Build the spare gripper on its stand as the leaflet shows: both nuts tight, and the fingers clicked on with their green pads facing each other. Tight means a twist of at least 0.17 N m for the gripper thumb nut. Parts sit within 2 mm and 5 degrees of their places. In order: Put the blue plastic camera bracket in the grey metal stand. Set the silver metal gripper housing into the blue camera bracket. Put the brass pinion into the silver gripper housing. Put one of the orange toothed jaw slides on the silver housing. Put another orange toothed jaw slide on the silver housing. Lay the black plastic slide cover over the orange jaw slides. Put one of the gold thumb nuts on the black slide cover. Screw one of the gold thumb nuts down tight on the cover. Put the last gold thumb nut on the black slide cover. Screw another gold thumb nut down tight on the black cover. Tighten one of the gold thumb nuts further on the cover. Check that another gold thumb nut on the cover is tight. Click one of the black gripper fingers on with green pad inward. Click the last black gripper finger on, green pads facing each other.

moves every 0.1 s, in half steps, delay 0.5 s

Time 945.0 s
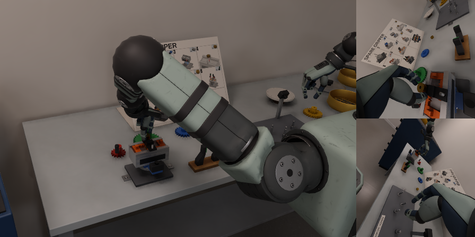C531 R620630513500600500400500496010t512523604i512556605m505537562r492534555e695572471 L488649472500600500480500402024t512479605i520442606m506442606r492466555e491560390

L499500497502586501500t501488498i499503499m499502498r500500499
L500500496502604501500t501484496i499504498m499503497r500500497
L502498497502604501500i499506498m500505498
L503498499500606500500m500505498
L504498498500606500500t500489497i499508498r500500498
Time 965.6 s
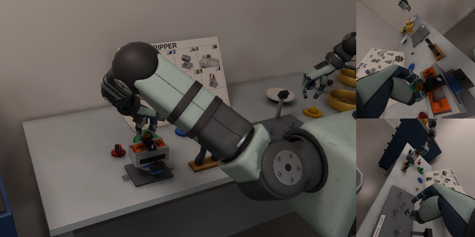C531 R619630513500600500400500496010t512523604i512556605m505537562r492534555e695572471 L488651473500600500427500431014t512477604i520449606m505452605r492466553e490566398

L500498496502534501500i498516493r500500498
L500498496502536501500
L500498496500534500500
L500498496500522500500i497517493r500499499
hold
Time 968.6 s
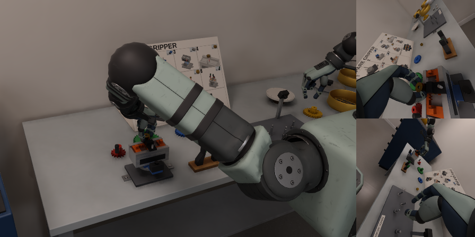C531 R619630513500600500400500496010t512523604i512556605m505537562r492534555e695572471 L488651472500600500457501410020t513478605i520445605m505445605r492466556e489564392

L499500497500536500500t500495499i499503499m500501499
L500500496500536500500t501484496i499509498m500505497r500500498
L502500497502536501500t501483496m500506497
L502498497502536501500t501483495i498510497m500507497r500500497
L502498497500536500500t502481494i498512496m500508497
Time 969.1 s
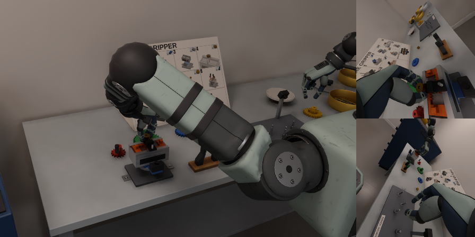C531 R620630513500600500400500496010t512523604i512556605m505537562r492534555e695572471 L488650473501600500443501418018t513480604i520447605m505450605r492466556e489565394

L502500497499536502500t502479492i498513495m499509496r500500498
L503500495499536502500t502476491i498515494m499510495r500500498
L503498495500536500500t503475490r500500498
L500498496500536500500t503475490i497515494r500500498
L500498496500536500500r500500498
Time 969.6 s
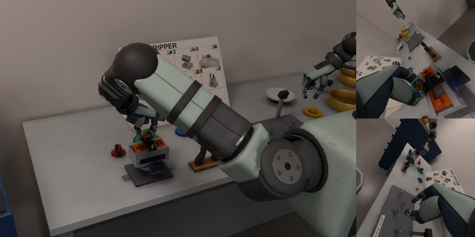C531 R619630513500600500400500496010t512523604i512556605m505537562r492534555e695572471 L488650473501600500419501441014t513476604i520448606m505451604r492466553e490567401

L501498494500532500500
L501498494500520500500r500499498
hold
hold
L501498494500496500500t502481493i497512495m500507496
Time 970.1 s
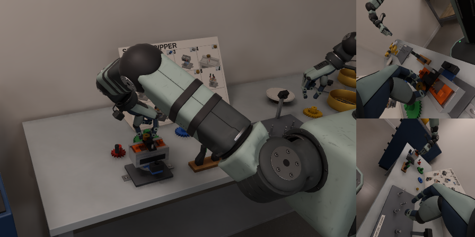C531 R619630513500600500400500496010t512523604i512556605m505537562r492534555e695572471 L489651473500600500404500471012t513475604i521449605m505452604r492466550e492570409

L501498494500492500500t501493498i499504499m500502499
L501498494500488500500t500501500i500499500m500499500
L500500496500484500500
L500500496500482500500i500499500
L499498497500476500500t501500500i500499500m500499500
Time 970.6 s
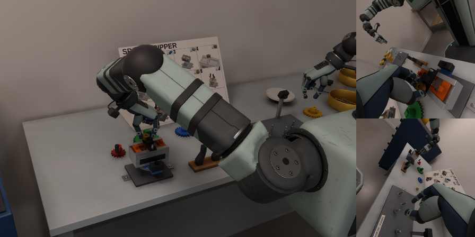C531 R619630513500600500400500496010t512523604i512556605m505537562r492534555e695572471 L489651473500600500402500479013t513476604i521449605m505452604r492465548e492571411

L499498497500446500500t501502500i500497500m500497500
L499500497500412500500t501506500i500493500m500491500r500501503e485478432
L499498497500398500500m500491500r500501505
L499496497501404498500t500502500
L501498498501438498500t500499500i499499500m501498501r500500504
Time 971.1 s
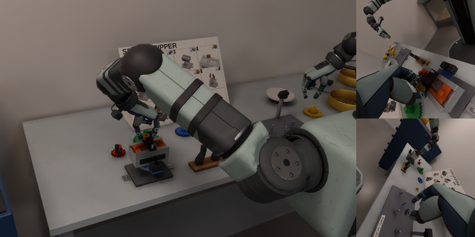C531 R620630513500600500400500496010t512523604i512556605m505537562r492534555e695572471 L489651473500600500405500468017t512478604i521447606m505450605r492465548e491570408

L500500500t500498500r500500503
hold
hold
L502470497500500500500t500501500i500498500m500498500
L507446500500496500500t500502500m500497500
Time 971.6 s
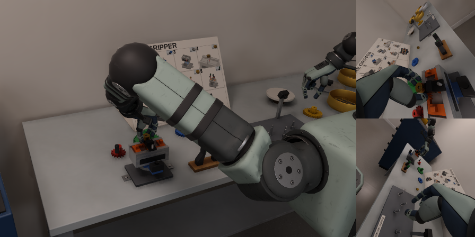C531 R620630513500600500400500496010t512523604i512556605m505537562r492534555e695572471 L488650472501600500456501410030t513483604i520440606m505440605r492466553e489564392

L530452523500490500500
L554476549499484502500
L571500568499482502500
L575516573500482500500
L578522573500482500500e527508575
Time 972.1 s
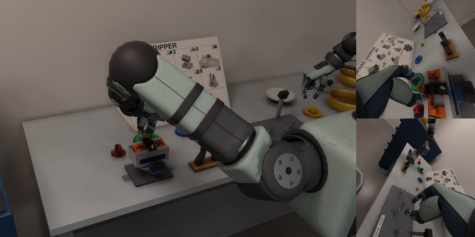C531 R619630513500600500400500496010t512523604i512556605m505537562r492534555e695572471 L489645473501600500458501409031t513482604i520439606m506439606r492466555e490561390

L577520570500482500500
L577520570502482501500
L576522572503482499500
L577522574501482498500
L577522574500482500500
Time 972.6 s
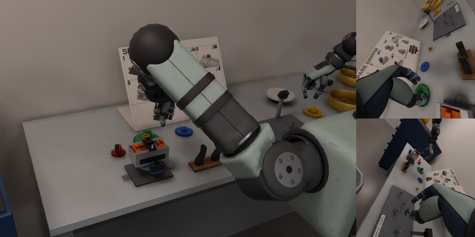C531 R620630514500600499400500496010t512523604i512556605m505537562r492534555e694572471 L506645490500600499473499404033t512483604i520438606m506438606r492466555e498559405

L576522572502482501500
L577522570502484501500
L576522572500484500500
L573526569500482500500
L563534559502482501500
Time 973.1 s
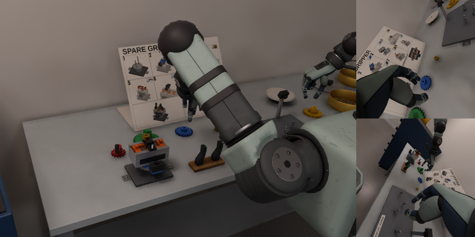C531 R620630513500600500400500496010t512523604i512556605m505537562r492534555e695572471 L527652510500600499489499401033t512483604i520438606m506438606r492466555e512563426

L546540544502486501500
L524544522502490501500
L505542503502494501500
L498526496
L497508498
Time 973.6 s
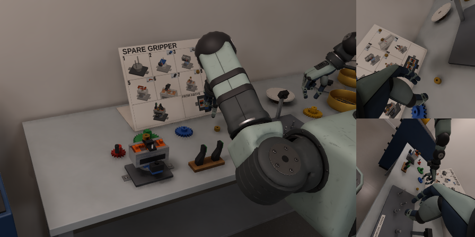C531 R620630513500600500400500496010t512523604i512556605m505537562r492534555e695572471 L547659529500600499505499400033t512483604i520438606m506438606r492466555e532575443

hold
hold
L503508495
L506520494
L503530495
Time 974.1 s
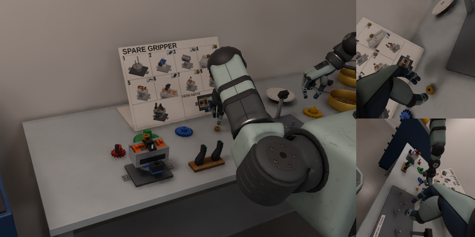C531 R619630513500600500400500496010t512523604i512556605m505537562r492534555e695572471 L550668532500600500510500400033t512483604i520438606m506438606r492466555e536582447

L499532497
L500528496
L499520497
L499510497
hold
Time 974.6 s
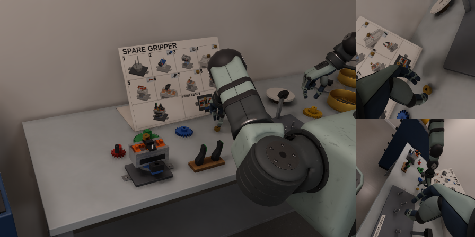C531 R620630513500600500400500496010t512523604i512556605m505537562r492534555e695572471 L551671532500600500510500400033t512483604i520438606m506438606r492466555e537585448

hold
hold
hold
L498498496
hold
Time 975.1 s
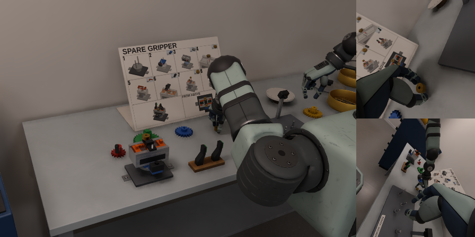C531 R620630513500600500400500496010t512523604i512556605m505537562r492534555e695572471 L551676531500600500510500400033t512483604i520438606m506438606r492466555e537588449

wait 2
Lt500496500i500505499m500504499
Lt500495500i500506499m500506499
Lt500495500i500505500m500505500
Lt500496500i500504500m500505500
Lt500496500i500504500m500504500
Lt500496500i500505500m500505500
Lt500499500i500504500m500505500
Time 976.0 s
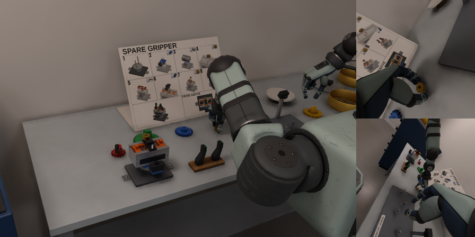C531 R620630513500600500400500496010t512523604i512556605m505537562r492534555e695572471 L551676531500600500510500400027t513481604i520442605m506441605r492466555e537588449

Li500501500m500501500
Lt500495499i500501499m500501499
Lt501490497i499503498m500502498r500500498
Lt501487496i499505498m499504498
Lt501489497r500500497
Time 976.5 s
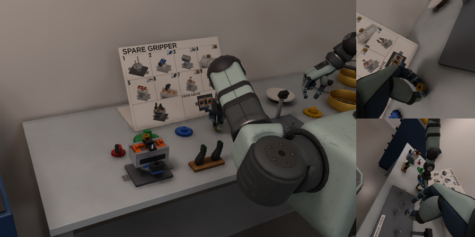C531 R620630513500600500400500496010t512523604i512556605m505537562r492534555e695572471 L551676531500600500510500400017t513477605i520447606m506447605r492466555e537588449

hold
Li499506499m500505498r500500498
Lr500500498
Lr500500498
hold
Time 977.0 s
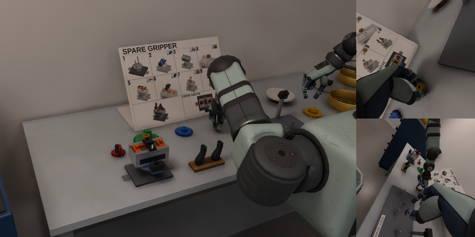C531 R620630513500600500400500496010t512523604i512556605m505537562r492534555e695572471 L551676531500600500510500400015t513475604i520447605m505447605r492466553e537588449

L499484497500496500500r500500498
L500458496500492500500
L493444489500484500500
L484446476501472498500r499499499e493464489
L473456463501464498500
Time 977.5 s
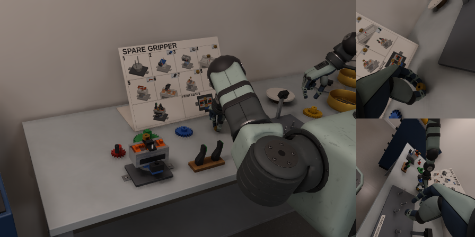C531 R620630513500600500400500496010t512523604i512556605m505537562r492534555e695572471 L551676531500600500510500400015t513475604i520447605m505447605r492466550e537588449

L463464452500462500500
L458468446500460500500
L456472445500460500500t500491497r500499499
L455474443498460499500
L454476442497462501500
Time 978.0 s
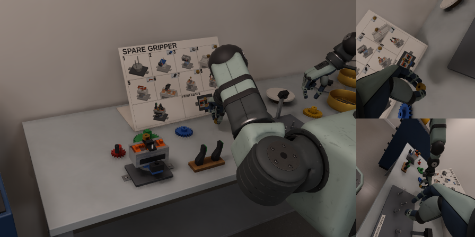C531 R620630513500600500400500496010t512523604i512556605m505537562r492534555e695572471 L548665527500600501528500404015t513475604i520447605m505447605r491465548e536579446

L454474442499462502500
L454474442500460500500
L455476443500460500500
L455476443500462500500
L455474440500462500500
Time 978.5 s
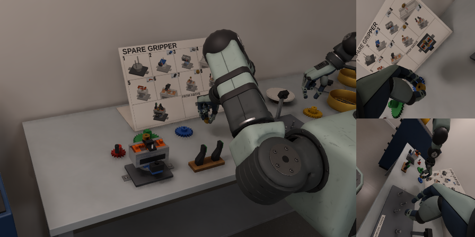C531 R620630513500600500400500496010t512523604i512556605m505537562r492534555e695572471 L536658513500600500561500420015t512475604i520447605m505447605r491464547e531569441

L455474440498460499500
L455476443498460499500
L455476443500462500500e499478483
L455476443499462502500e507472481
L455474443499460502500e508472479
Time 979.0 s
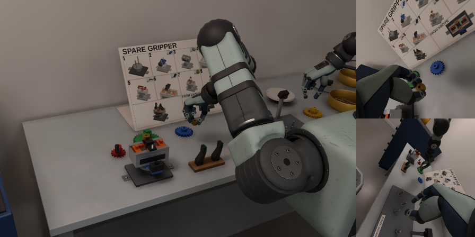C531 R620630513500600500400500496010t512523604i512556605m505537562r492534555e695572471 L524651499500600501585501447015t512475604i520447605m505447605r491464547e527562435

L455476443498460499500e506474478
L455476443498462499500e506474478
L455476443500462500500e499480478
L455476443500460500500e501482479
L455478443500460500500e500484481
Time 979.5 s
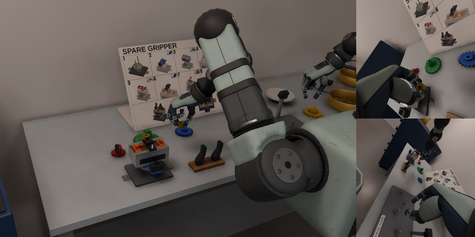C531 R620630513500600500400500496010t512523604i512556605m505537562r492534555e695572471 L512645484499600500598501481015t512475604i520447605m505447605r491464547e526556429

L458482446500462500500e499488486
L463492452500464500500e503494495
L472504465500468500500e504502505
L483516478500472500500
L492530490500480500500
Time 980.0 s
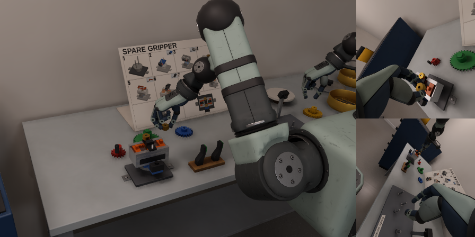C531 R620630513500600500400500496010t512523604i512556605m505537562r492534555e695572471 L501639471500600500599500513015t512475604i520447605m505447605r491464547e526550423

L496528495497488501500
L499514497
hold
hold
hold
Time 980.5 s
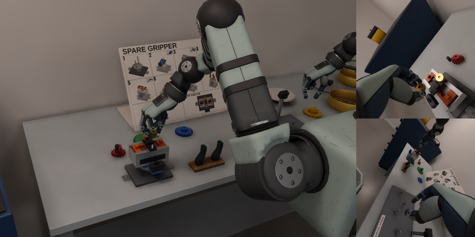C531 R620630513500600500400500496010t512523604i512556605m505537562r492534555e695572471 L494640462499600500591500542015t512475604i520447605m505447605r491464547e526549422

L500504496504500505500
L500508496508502510500
L502510497
L500506496
L499506497
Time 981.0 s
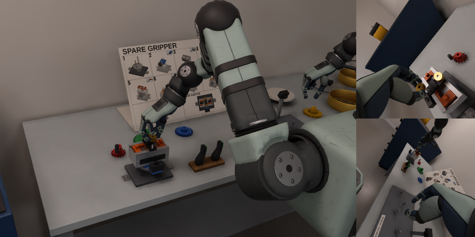C531 R620630513500600500400500496010t512523604i512556605m505537562r492534555e695572471 L494643462499600499589501545015t512475604i520447605m505447605r491464547e525552425

L499504497t500491498i499506498m500504499
L499502497
hold
L499502497
hold
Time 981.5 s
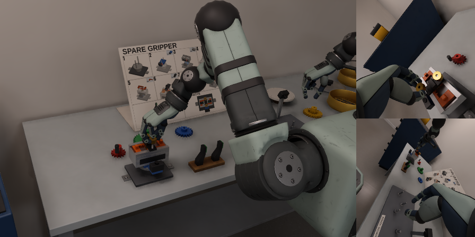C531 R620630513500600500400500496010t512523604i512556605m505537562r492534555e695572471 L494645462495600502590504544015t512475604i520447605m505447605r491464547e525552425

L499502497
L499502497
L499504497
L499506497
hold
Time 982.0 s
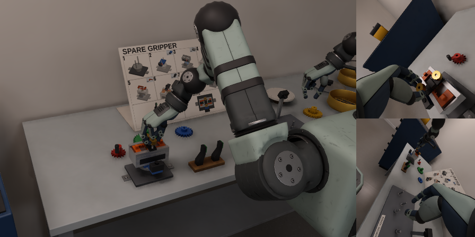C531 R620630513500600500400500496010t512523604i512556605m505537562r492534555e695572471 L494646462495600502590504544015t512475604i520448605m505447605r491464547e525553426

hold
Lt502490498
hold
hold
L498502496497500498500
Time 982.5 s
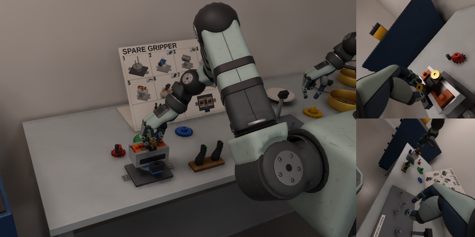C531 R620630513500600500400500496010t512523604i512556605m505537562r492534555e695572471 L494647462495600502590504544015t512475604i520448605m505447605r491464547e525553426

L497506498493500496500
L498506499
L498504499
hold
hold
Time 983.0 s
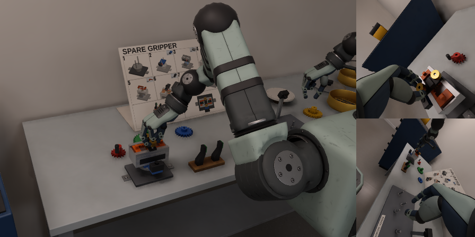C531 R620630513500600500400500496010t512523604i512556605m505537562r492534555e695572471 L494647462495600501590504544015t512475604i520448605m505447605r491464547e525554426

L498498496502496497500t500495499i499503499m500502499
L498498496502492492500t499500500i500501500m500500501
L498498496501488494500t500501500i500499500m500499500
L500498496501482498500
L500498496500458500500t501500500i500499500m500499500e515518525
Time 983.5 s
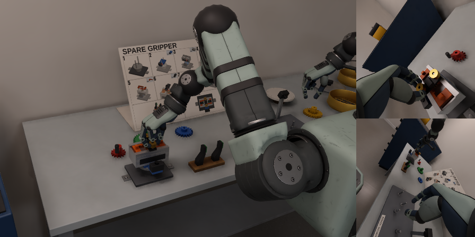C531 R620630513500600500400500496010t512523604i512556605m505537562r492534555e695572471 L494648462497600499590503544015t512476604i520448605m505447605r491464547e525555427

L500500496500432500500t501500500i500498500m500498500e528528538
L500500496500418500500t501504500i500495500m500495500e529538545
L501500498499422497500t501504499i500495500m500495500r500501504e523540540
L499500497501452498500i500496500m500496500r500502505
L500500496500482500500t500501500r500502506
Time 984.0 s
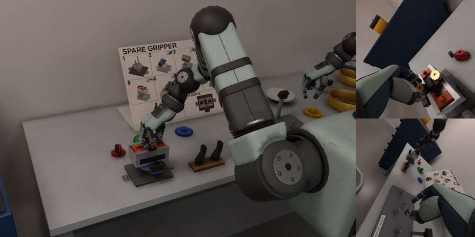C531 R620630513500600500400500496010t512523604i512556605m505537562r492534555e695572471 L494648462500600500580500559019t512478605i520446605m505446605r491464547e524556429

Lr500501505
Lt500499500
Lt500498500i500502500m500502500r500500502
L498500499500504500500t500494500i500505500m500505500
L498500496500508500500t500495500m500505500
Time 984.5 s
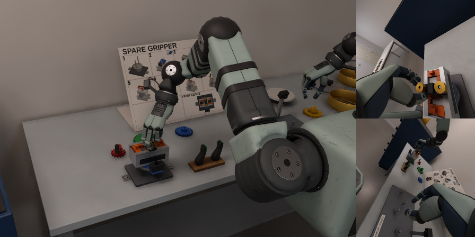C531 R619630514500600499400500496010t512523604i512556605m505537562r492534555e695572471 L494648462500600501541500591028t513482604i520441605m505441605r491466551e529562436

L499500495500510500500t500495500i500505500m500505500
L500498496501510498500t500501500i500505500m500505500
L499498497500514500500t500501500i500505500m500505500
L498500496500522500500i500500499m500505500
L499500497502554501500t500496499i500502499m500501499
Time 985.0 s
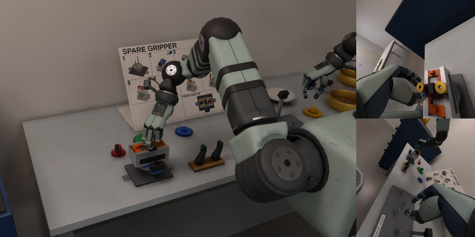C531 R620630513500600500400500496010t512523604i512556605m505537562r492534555e695572471 L494648462500600500542500591022t513478605i520444605m505444605r491467555e529563436

L499500497502586501500t500492498i499504499m500502498r500499499
L499498497502602501500t500490498i499505499m500503498r500500497
L497498498502606501500
L497500498502606501500r500500498
L497500498500604500500t500491497i499506498m500504498r500500498
